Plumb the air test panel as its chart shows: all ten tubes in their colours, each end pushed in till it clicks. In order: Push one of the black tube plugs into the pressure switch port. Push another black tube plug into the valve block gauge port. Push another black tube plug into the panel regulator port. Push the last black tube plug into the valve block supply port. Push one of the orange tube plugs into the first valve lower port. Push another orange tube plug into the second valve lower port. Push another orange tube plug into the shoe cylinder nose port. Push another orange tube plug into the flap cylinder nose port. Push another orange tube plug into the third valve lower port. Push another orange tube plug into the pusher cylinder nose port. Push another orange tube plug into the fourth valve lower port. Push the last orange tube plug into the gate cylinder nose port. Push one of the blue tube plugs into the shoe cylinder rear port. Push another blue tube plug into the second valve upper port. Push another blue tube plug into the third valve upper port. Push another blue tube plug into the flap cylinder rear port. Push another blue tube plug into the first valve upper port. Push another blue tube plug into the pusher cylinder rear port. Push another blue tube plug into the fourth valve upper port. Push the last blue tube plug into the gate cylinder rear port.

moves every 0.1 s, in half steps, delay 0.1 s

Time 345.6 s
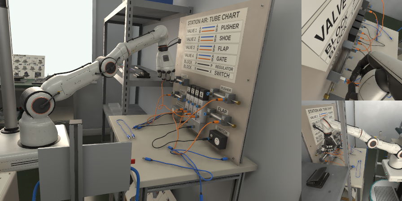C514 R534548586511584552519550415000t524554654i527579657m510564589r486562579l469560572e446525520

Rt500501500i500499500e488474492
R497500503t500499500i500501500
Rt500498500i499501500e492484495
Rt501497500i500501500e495494498
Rt500496500i500502500e501512504
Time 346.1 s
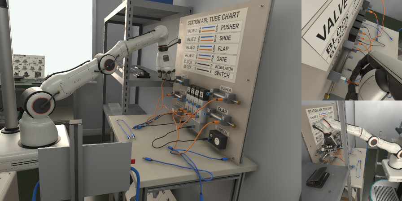C514 R534548586511585552520549415000t523553654i527581657m510564589r486562579l469560572e444521519

Rt500496500i499505499m500498506r500497504l501497503
Rt500497500m500497510r500498504l500498504e492484495
R497498497500498496500i499504499m499497511r500497509l501497508e473444480
R493498494501496491500t501499500i499501500m499500509r500499506l500499505e456418470
R492500495501496491500i500499500m500501506l501500503e456428470
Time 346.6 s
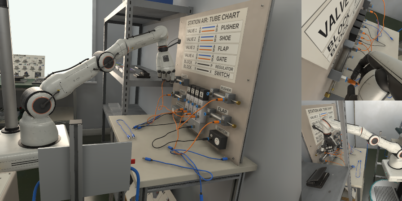C514 R534548586512584552522549416004t524548654i525587656m509561600r486558587l469556579e439512516

R493500494501496491500i500498500m500500503r500500503l501500502e465444475
R495502493501496491500m500500502l501500502e471458479
R494502496501498491500r500500503l500500502
Rm500501501r500500503l500500503
hold
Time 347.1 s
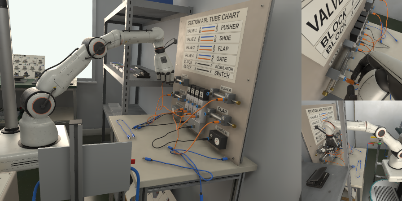C514 R533549586516583553528548417004t524548654i525586657m509561605r486558591l469556582e432502511

R499498496r500499502
hold
Rl501499500
Rt500502500i500497500
Rt500505500i500495500
Ri501495500
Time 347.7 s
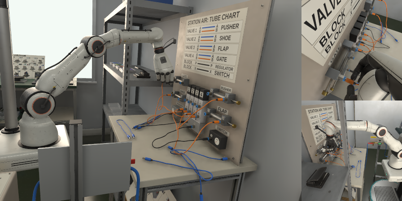C514 R533549586517583553528548417004t524548655i525585657m509562605r486557594l470555585e431501511

Rt500504500i500498500
Rt500499500i500498499
Rt501502498i501495497m500500498r500500497l500501498
Rt501506496i502492495m500499495r500500496l501500496
Rt501508496i502492496r500500496l501501496
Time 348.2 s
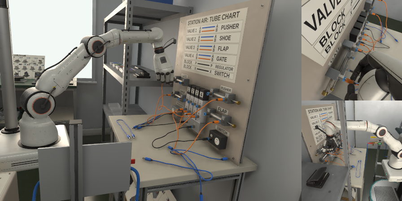C514 R533549586517583553528548417000t525551654i526582657m509562604r486557593l470555584e431501511

Ri501492497m500500495r500500496l501501496
Rm500500495r500500496l501501496
Rm500500496r500500496
Rm500500496r500501496l500501497
Rm500500496r500501496l500501497
